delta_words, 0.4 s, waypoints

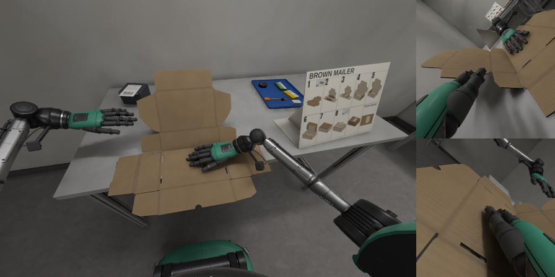R 27 514 297, -31 95 -1, -94 -31 -13, 29, tips 56 104 74, 27 143 97, 0 153 102, -18 144 98, -40 123 85. L -355 405 376, 33 90 28, -90 39 -18, 28, tips 55 -104 74, 26 -143 97, 5 -151 105, -18 -145 97, -40 -123 85. Base. Head -8 40. Camera 1271, 1 75 66, 100 -2 0

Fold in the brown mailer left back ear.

R right 4 down 18 away 4 tipnear 1 ccw 6 tipright 5 close 15t500500500i500490509m504480518r501496503l500499500 L left 2 down 11 near 25 tipnear 16 ccw 6 tipleft 2 open 1t500500500i500499501m500497496r500500501l500500500 B500500500
